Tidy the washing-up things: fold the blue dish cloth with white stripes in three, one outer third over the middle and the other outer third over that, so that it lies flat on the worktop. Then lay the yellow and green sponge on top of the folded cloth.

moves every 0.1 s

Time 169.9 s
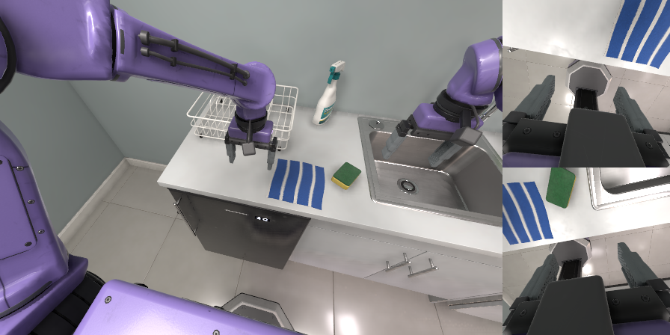C551 R594586328501600500597499475094e624555254 L500602338498600500598502480094e444510287

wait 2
R499501500500499500500 L500501500500501500500
R497503501500498500500 L501502500500503500500
R495505501500496500496 L502504501500504500496
R494507501500494500500 L504505501500506500500
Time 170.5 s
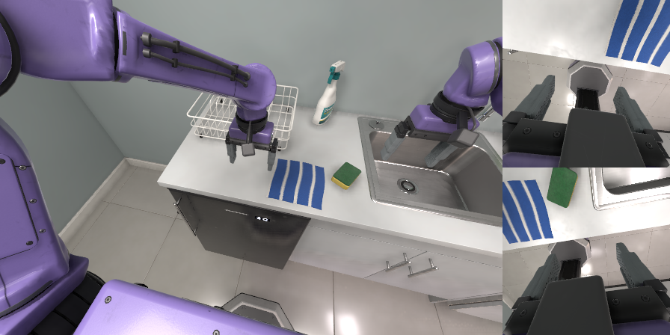C551 R593587328501600500598499478090e624556255 L500603338498600500597502477090e444511287

R494510500500492500497 L504506501500508500493
R492512499500490500500 L505508501500510500500
R490514499500489500496 L505510501500512500496
R487515500500488500500 L506512500500513500500
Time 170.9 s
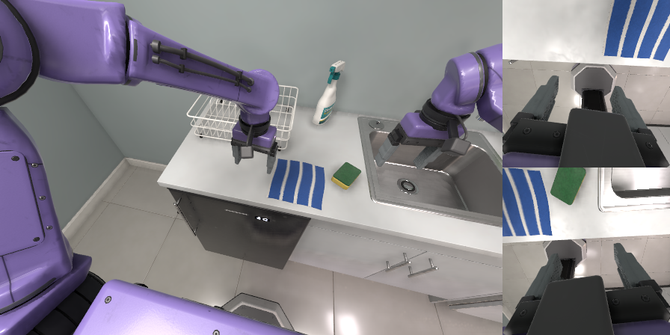C551 R591591328501600500600499490083e624557255 L502606339498600500594502465083e445512290

R486517502500486500496 L507512500500515500496
R485518502500484500500 L508513499500516500500
R484520500500483500495 L509514500500517500495
R483522500500482500500 L509517500500518500500
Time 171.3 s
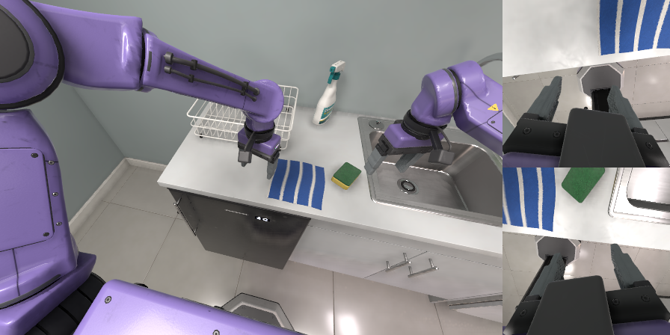C551 R587597328501600500600499507074e624559257 L505610338498600500587502450074e446515293

R482524501500482500495 L509518501500520499495
R481525502500481500500 L508519501500521500500
R480525502500480501495 L508519501500522500495
R479526502500479501500 L509519501500522500500
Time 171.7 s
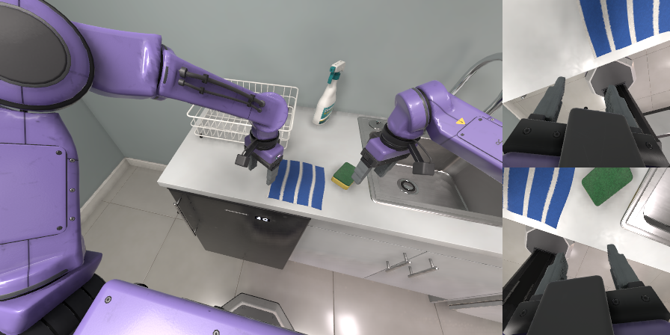C551 R580607329501600500595499532064e623562260 L508617339498600501569502428064e448519298

R480526502500478500495 L510518501501522499495e501515516
R479526501500478500500 L511519501501522499500
R479526501501478500495 L511520502500523500495
R479526501500479500500 L510521502500523500500
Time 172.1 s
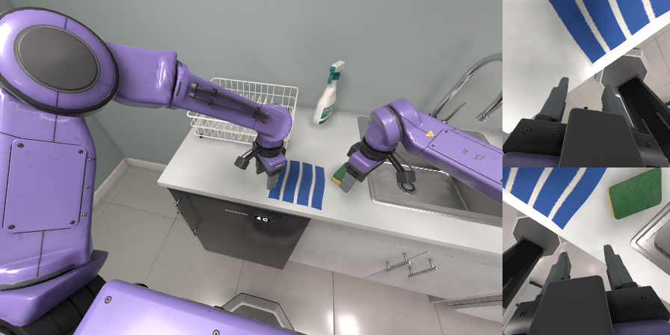C551 R573616330501600500583499556054e621565263 L512624339498600501547502411054e449525304

R480526501500479500495 L511520502500522500495
R481526502500479500500 L510519502500522500500
R481525502501480501496 L510519501500521500496
R482524502500481501500 L509518501500521499500
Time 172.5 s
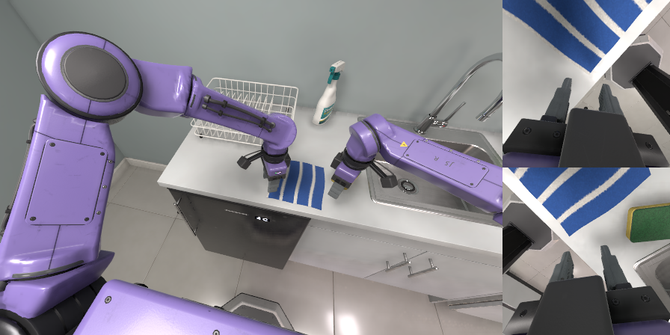C551 R567624331501600500568499573045e618568267 L515630340499600501525502403045e451531309

R482522501500482500496 L509517501501519499496
R483521501500482500500 L509515502501518499500
R483520502501483500497 L508514501500517500497
R486518502500485500500 L507513501500516500500
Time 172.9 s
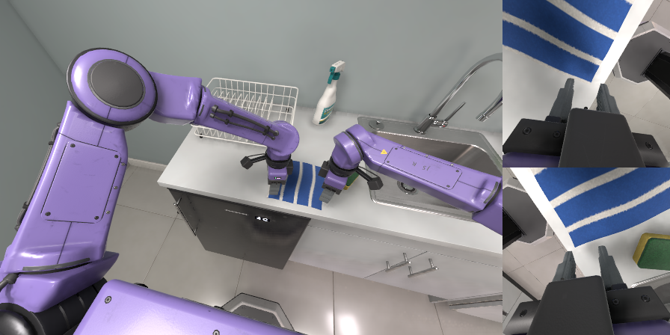C551 R560633332501600500548499588038e615571271 L518637340500600502499502400038e453536312

R487517502500486500500 L506513501500515500500e502515508
R489514501500488500500 L506512501500513500500
R489513500501489500496 L505510500500511500496
R491511499500491500500 L504507500501509500500
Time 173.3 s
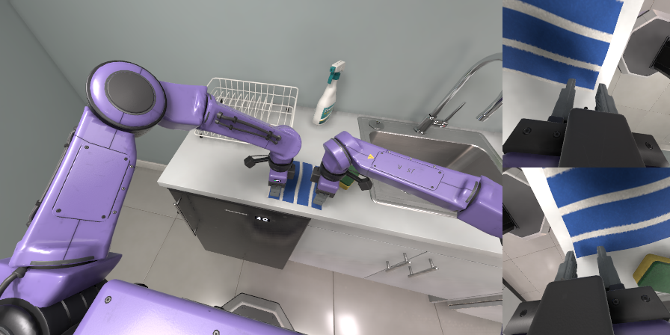C551 R556638333501600501535499594034e613573274 L520641340500600502484502401034e454541314

R493509499500493500500 L502506499501508500500
R495506499500495501500 L501504499500506500500
R497504499 L501503500
R498502499500498500500 L500502500500502500500
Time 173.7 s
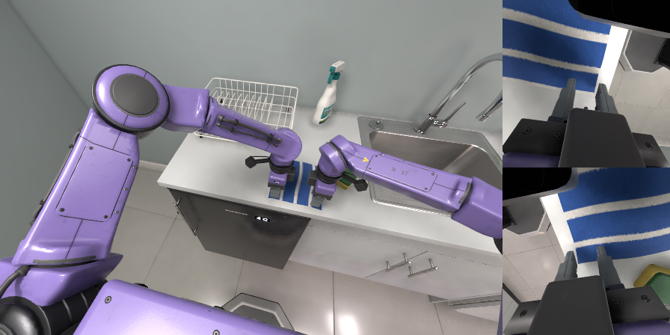C551 R555640333500600501529499596034e612574275 L521642340500600502477502403034e455543315

hold
hold
hold
R500500500
R500501501 L501501501
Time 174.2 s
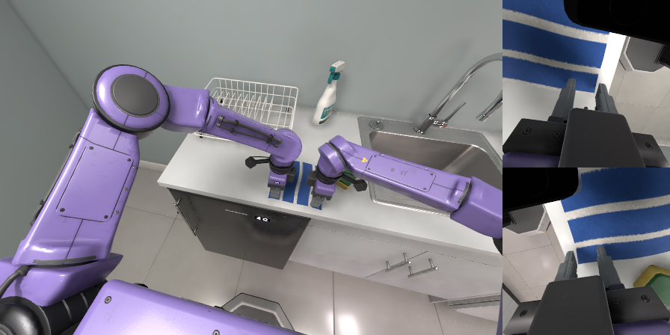C551 R554640333501600500528499596034e612574275 L521642340500600502476502403034e455543315

R500503501 L501502501
R500505502 L501504502
R500506502 L500505503
R500506503 L501507503
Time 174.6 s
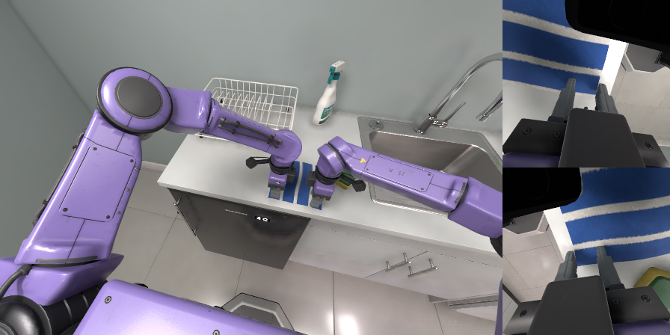C551 R555642333501600500528499596034e611575275 L521644341500600502476502403034e455544315

R500506503 L501507503
R500506502 L502507503
R500506501 L501505503
R500505501 L501504502
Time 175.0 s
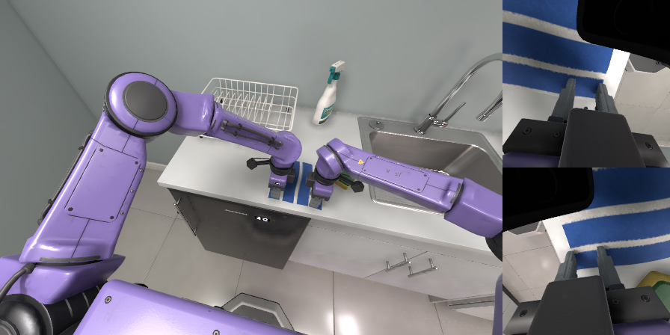C551 R555644334501600500528500596034e611576276 L521646342500600502476502403034e456545316

R500504501 L501503501500500499500
L500503500
R499502500
L499502499
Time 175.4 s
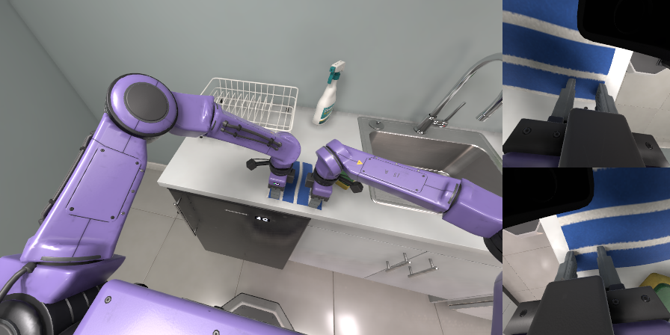C551 R554645334501600500528499596034e610576276 L521647342500600502476502403034e456546316

R499502500
L500502500
R501502500 L501502500
R501502500 L500503500
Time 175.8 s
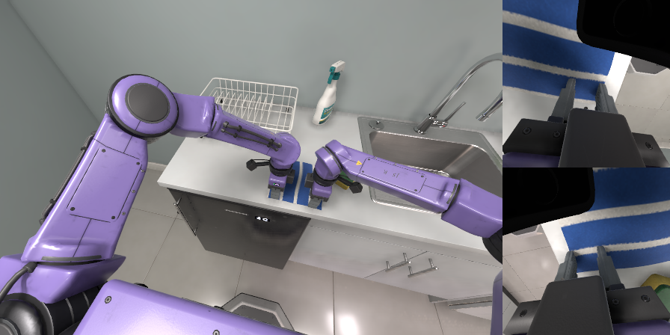C551 R554645334501600500528499596034e610576276 L521648342500600502476502403034e457546316

hold
R500500500 L500500500
hold
hold
hold
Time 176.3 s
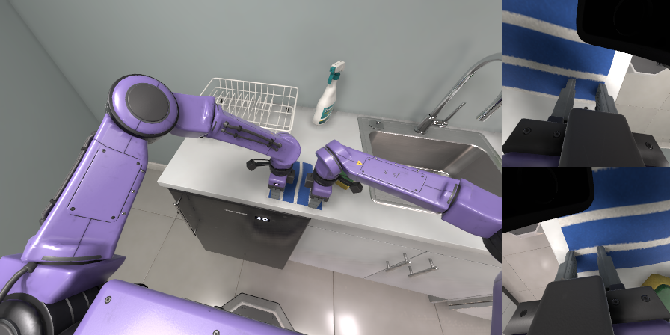C551 R554645334501600500528499596034e610576276 L521648342500600502476502403034e457546316

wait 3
R500501500 L500501500
R500502500 L500502500
R500503500 L500503500
R500504500
L500503500
R500503500
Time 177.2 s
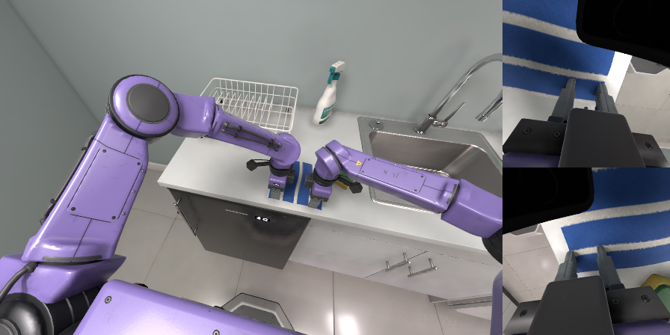C550 R554646335501600501528499596034e610577277 L522648343501600502476502403034e457547317

L500504500
hold
L500503500
R500503500500500500497 L500503500500500500497
hold
R500504499500500500496 L499503499500500500495
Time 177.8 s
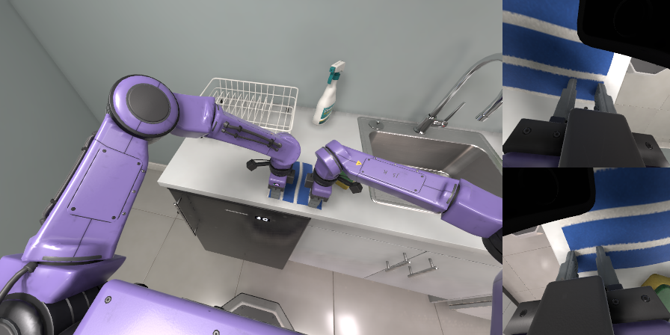C550 R554645335501600501528499596031e610577277 L522648342500600502476502403031e457547317

R500503498 L499503498
R500503498500500500497 L499503498500500500497
R500503498 L499503498
R500503498500500500497 L499503498500500500496
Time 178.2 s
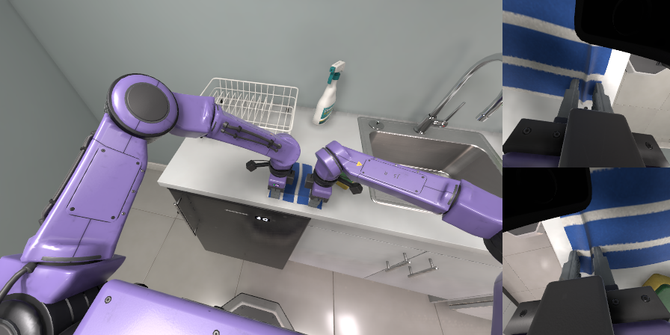C551 R554645334501600501528499596021e611577276 L521648342500600502476502403020e457546316

R499504497
R499503497500500500496 L499503498500500500497
hold
R500504498500500500497 L499503498500500500497
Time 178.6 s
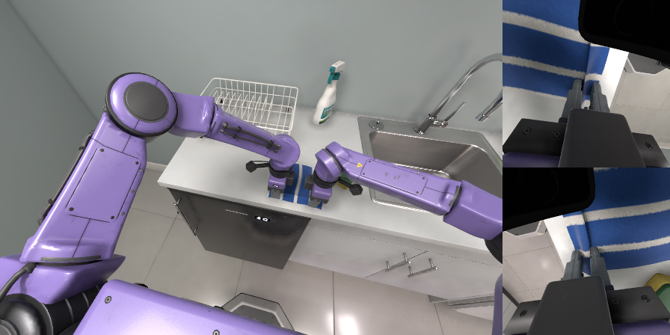C550 R554645333500600501529499596014e611577276 L521648341501600502476502403014e456546316

R500503498 L499503498
R499503498500500500497 L499503498500500500497
R499504497 L499503498
R499503498499500500497 L499503498499500501497
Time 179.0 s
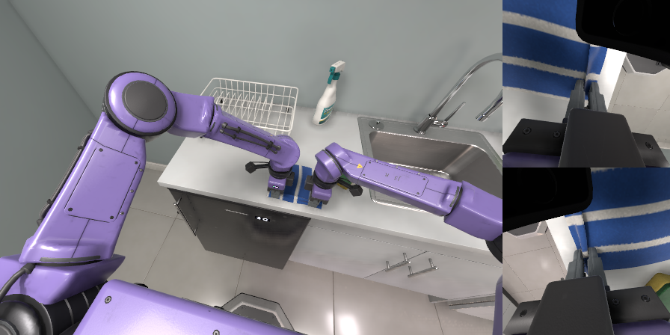C551 R554645332500600501529498596008e611577276 L521648340501600502476502403006e456545316

R499503497 L499503498
L499503498500500500497
R500504497 L499503498
R500503497 L499503498
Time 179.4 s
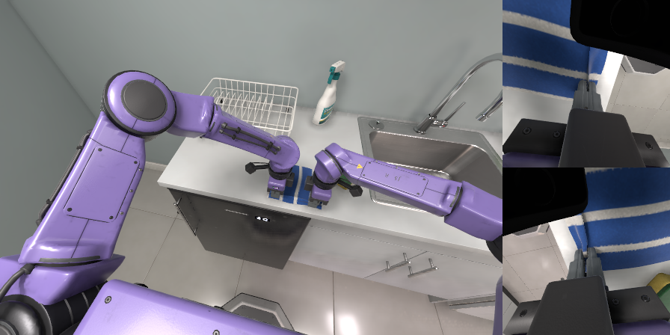C551 R554645332500600501529499596008e611577276 L521648339501600502476503403002e456545316

R499503497 L499503498
R499503497 L499503498
hold
R500504499
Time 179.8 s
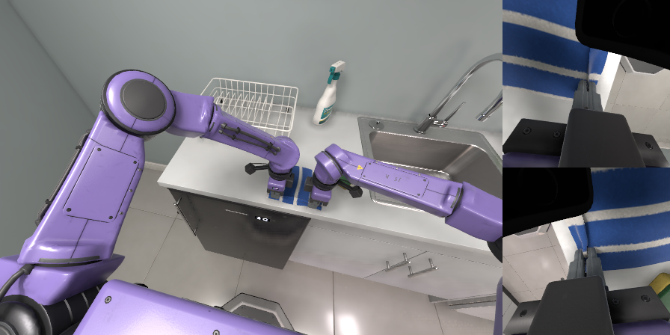C551 R553645331500600501529499596008e612577275 L521648339501600502476503403002e456544316

hold
hold
R500503499
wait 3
R501502499 L500502500499499501500
R501501499499500501500 L500501500498499501500
R501499500498500501500 L500499500497500501500
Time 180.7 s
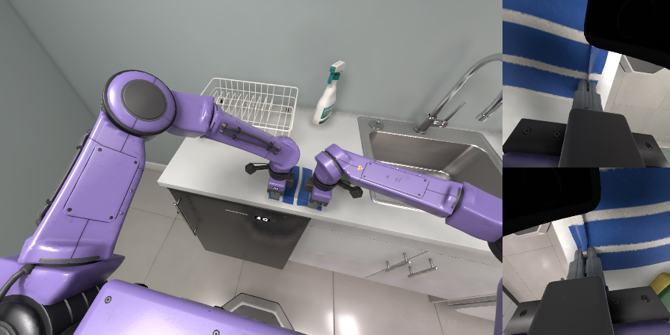C551 R553645331500600501529499596008e612577275 L521648339500600502477501403002e456545316

R500497501497500501500 L500498500497500501500
R500495502496500501500 L500496501497500501500
R499494502496500501500 L500495502496500501500
R500493502495500501500 L500493502495500501500
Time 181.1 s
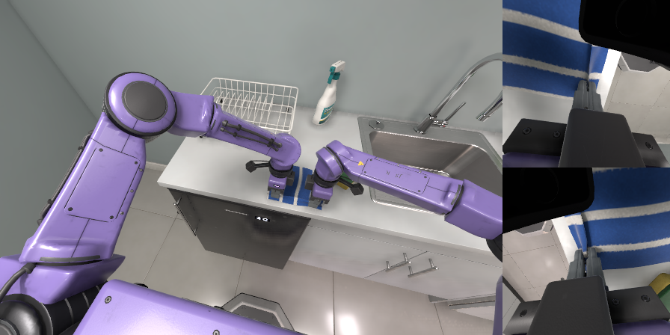C551 R553644331499600496529504596008e611576276 L521647339499600498477497403002e456546316

R500493502495499501500 L500493503494500502500
R501493503494500502500 L500493504494500502500
R502493503493500502500 L501493504493500502500
R501493504492500502500 L502493505492500503500
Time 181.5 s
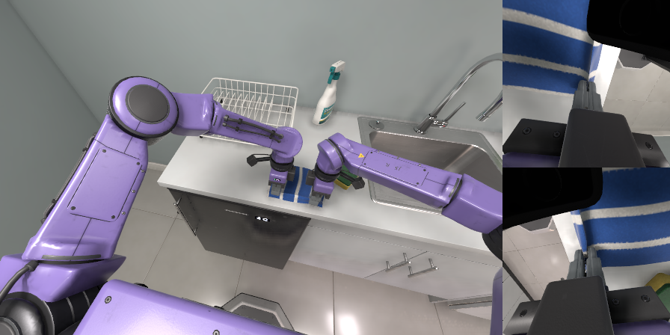C551 R554642332497599489528511595008e609575277 L521644340497599490477490403002e456548317

R500493504491500502500 L502493506491500503500
R501494505490500503500 L502494506491500503500
R502494506490500503500 L502494506491500502500
R503494507491500503500 L502495506491500503500
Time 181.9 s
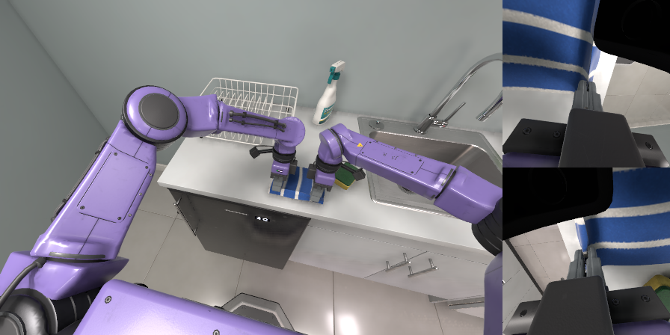C551 R554640334494598479528521594008e606574280 L521642342494598481477480405002e459552318

R502495507492500502500 L502496506491500503500
R502497508492500502500 L502498506491500503500
R501498507492500502500 L501499506491500502500
R501499507492500502500 L501499506492500502500
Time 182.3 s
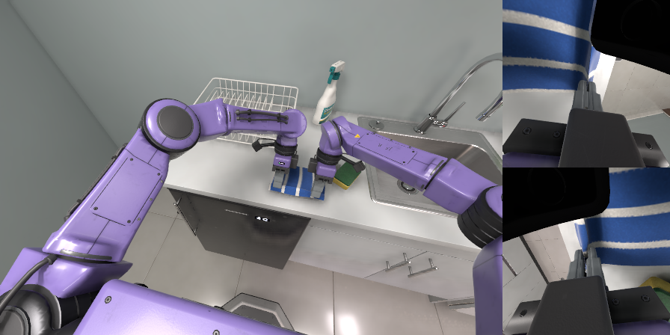C551 R555638337492595469527532591008e601573284 L522640344491595470478469408002e463558318

R502499506493500502500 L500500505493500501500
R502500505494500502500 L501500505494500502500
R502500505495500502500 L501500505495500502500
R501501504495500501500 L501501505495500502500
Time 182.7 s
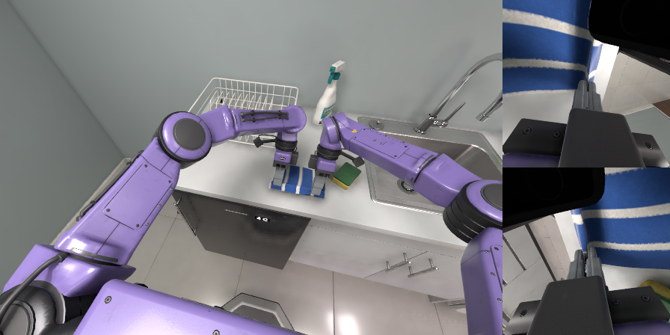C551 R556638339489591460526541587008e596574286 L522640347489591461479460411002e468565317

R501501504496500501500 L501501504496500501500
hold
hold
R500500500
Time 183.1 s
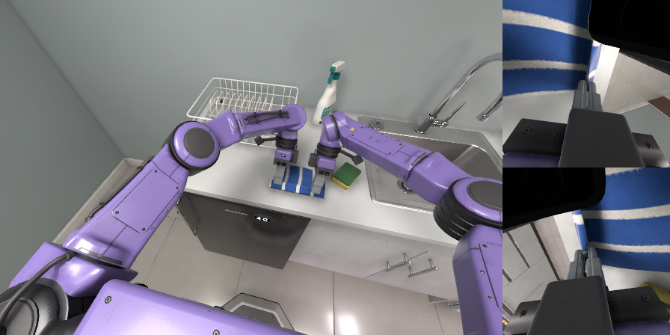C551 R556639340488590457525545586008e593574288 L523640348488590458479456412002e470568317

hold
hold
R500501500499500500500 L500501500
R500502501 L500502500499500500500
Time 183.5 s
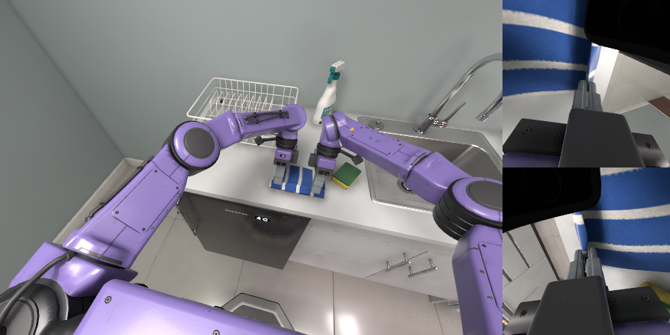C551 R556639341488589457526545586008e593574288 L523641348488590458479456412002e470568317

R500503500498500499500 L500504501
R500504500 L500504501
R500505500499500500500 L500505501499501501500
R500505500 L500504501
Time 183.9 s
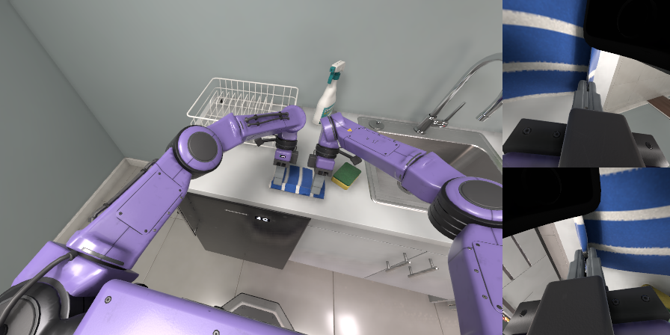C551 R556640341488589455526546585008e592575289 L523642348487589457479455413002e472570316

R500505500499500501500 L501505501499500501500
R500505500 L501505501499500500500
R500505500499500500500 L501505501499500500500
R500504500499500500500 L500504501499500500500
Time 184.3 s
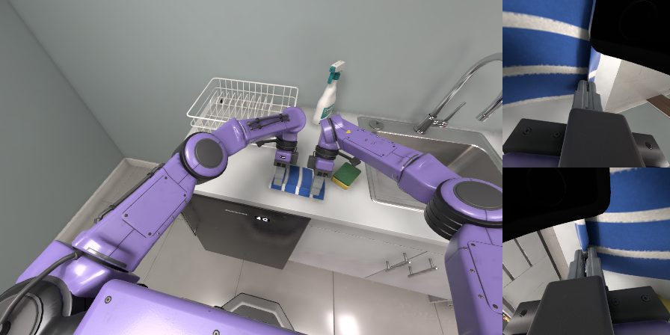C551 R556642341488588454525547584008e591576289 L523644348487589456479454414002e474574315

R501503500 L500504501
R501503500499500500500 L499503500499500500500
L500502500
hold
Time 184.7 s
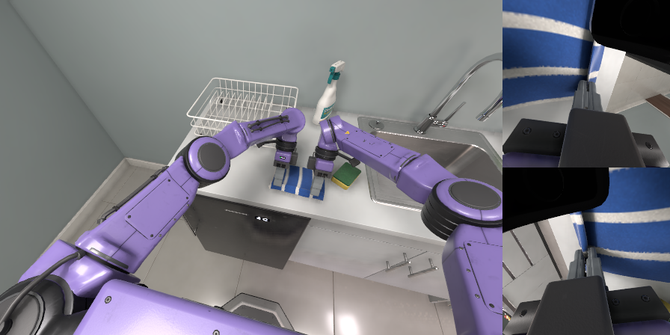C551 R556643341488588453525548584008e590577289 L523645349487588455479453414002e475576315

hold
hold
R500499500501500500506 L500500500501500500514
R500499500503500500510 L500500500502500500516
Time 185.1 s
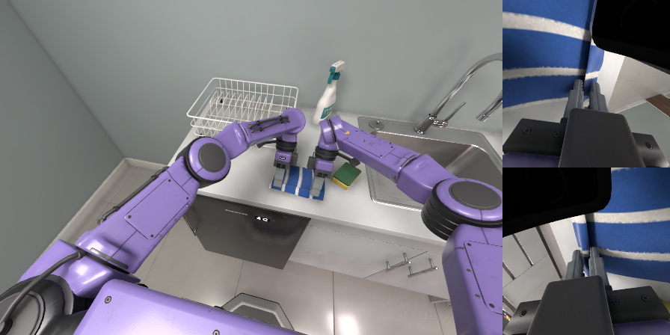C551 R556643341488588454525548584018e590577289 L523645349487589455479454414018e475576315

R500499501505500499500 L500500501505500499500
R500500502507500498505 L500500502507500498505
R501500504510500497500 L500499504510500497500
R501500505512500497506 L501499505512500497506
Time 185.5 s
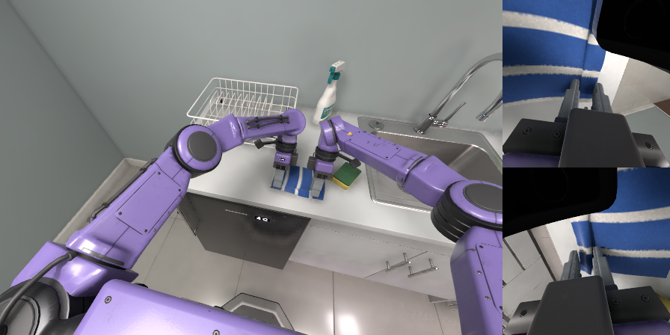C551 R556643341490591460526541587023e593576288 L523645349488592462478460411023e471570317

R502499506513500497500 L501499506513500496500
R502500507514500497507 L502500507514500496507
R502500508514500496500 L503500507514500496500
R503500509514500496507 L503500508514500496507
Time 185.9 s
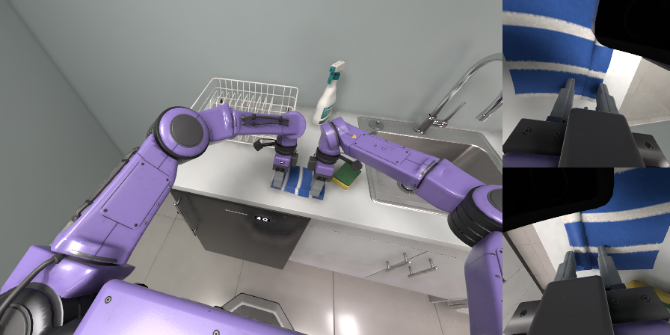C551 R557643343493597476528525593036e599575285 L524645352493597477477476406036e466561318

R503500509513500496500 L503499509513500496500e490485500
R504500509512500497506 L503500509512500496506
R503500509510500497500 L503500509510500497500
R503499508509500498504 L504499508509500497504
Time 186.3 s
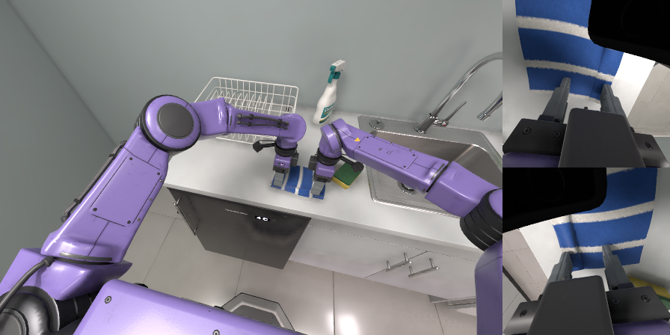C551 R558642347498600492528508596053e603574282 L525644355497600493476493403053e463555317

R502500507507500498500 L502499507507500498500
R502500506506500499500 L501499506506500498500
R501500503504500499500
hold
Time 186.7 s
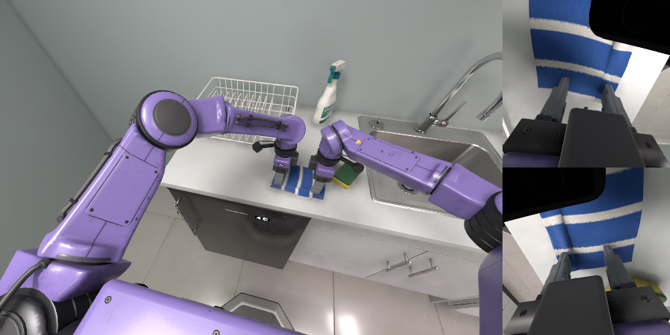C551 R559642348499600499528501596053e604574282 L525644357499600500476500403053e463553317

R500500500
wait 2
L500500500501499500500
R499499500 L500499500
R499498500 L500498500
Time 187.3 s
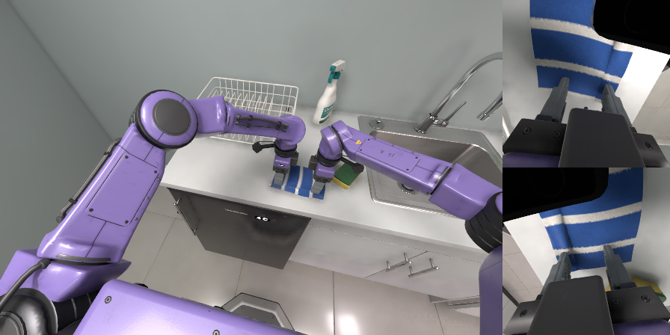C551 R559642348500600499528501596053e604574281 L525644357499600500477500403053e463553317

R499497500 L500496501
R500496500501500499500 L499495501501500500500
R500496500 L499494501
R500495500 L499495500
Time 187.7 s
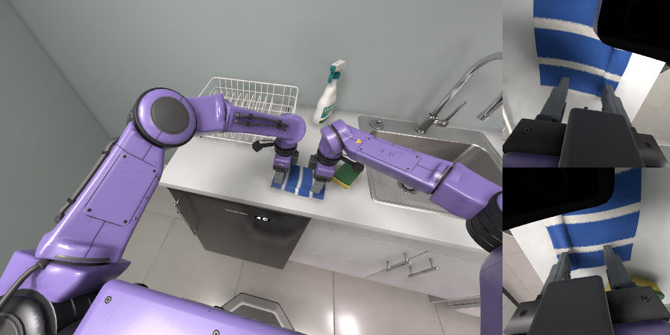C551 R558641348500600500528500596053e604574281 L525643357499600502477501403053e462551316

L499496500501500500500
R499497500 L500497500
R500498500 L500498500
hold
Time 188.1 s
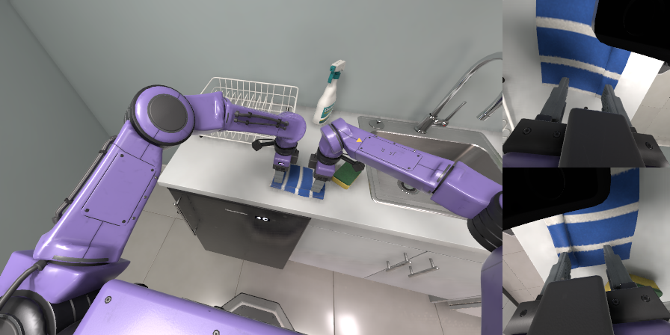C551 R558640348501600500528500596053e604573281 L525642357499600502477502403053e462550316

hold
hold
R500499499502500499503 L499498499502500499503
R500498497504500499497 L499497498503500498496
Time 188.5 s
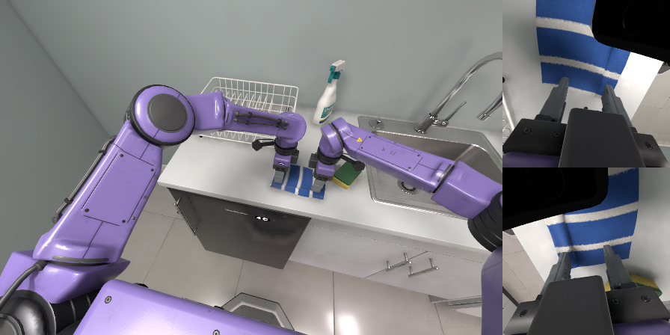C551 R558639348501600500528499596056e604573281 L525641357500600503477503403056e462550316

R500497495506500499500 L498497497505500498500
R501496494507500498497 L497497495507500498500
R501496494508500498500 L497497494509500498500
R500496494509500497497 L496496493510500497494
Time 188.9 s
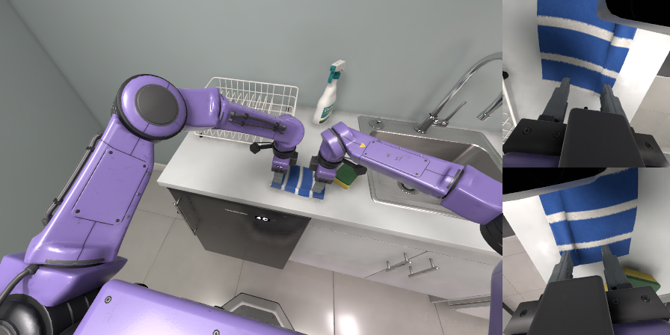C551 R558638347502600507528492596047e608572278 L524641356502600509477509403049e460545314

R500497492510500497500 L495496492510500497500
R500497491512500497496 L495496492511501497496
R501496491513500497500 L495497492512501497500
R501496492514500497496 L495497492514500496496e507474483
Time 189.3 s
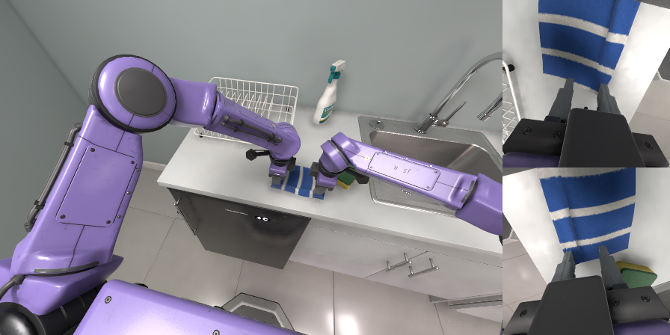C551 R559637343506597522528477593040e613572274 L523639353506597524477525406039e460536310

R502496492514500496500 L495498492514500496500
R502498491514500496496 L495497491514500496497
R501499491514500496500 L494498491515501496500
R501499492513500496500 L494497492514500496500e532477461
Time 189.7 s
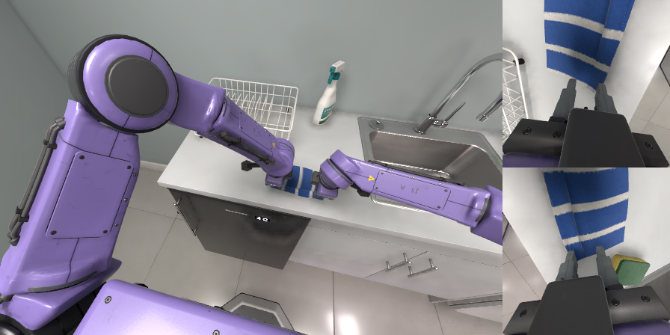C551 R559637340511592538526460588032e617572270 L521639350511591541479542412032e466527301

R501498494510500497500 L495498494509500497500e516488479
R500499497 L497499497504500499500e493499503
Le477507520
R499501501500501500497 L498501501501500500496e473510524
